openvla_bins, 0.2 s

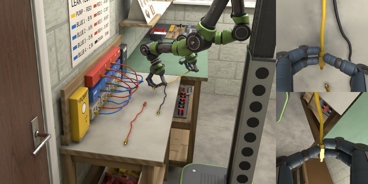R 352 -142 2085, 17 63 76, -51 -60 62, 4, tips 0 -11 126, 12 10 131, -12 10 131. L 103 -26 1865, -7 90 43, 83 29 -47, 4, tips 0 10 126, 12 -11 130, -12 -12 130. Base. Camera 1614, 2 -92 -40

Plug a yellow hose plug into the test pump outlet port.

126 127 129 129 125 127 0 128 128 128 128 128 128 128 128 128 128 128 126 131 126 133 0 128 128 128 128 128 128 128 128 128 128 128 128
